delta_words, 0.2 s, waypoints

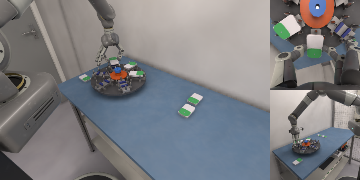R -167 429 915, 1 100 1, -94 1 -33, 48, tips 0 -38 175, 30 105 172, 0 33 178, -30 107 170. Base. Camera 556, -3 61 79, 100 5 0

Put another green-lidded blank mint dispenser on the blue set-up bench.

R right 25 up 17 near 20 ccw 1 close 14t500512497i500495502m500482495r500492504 B500500500
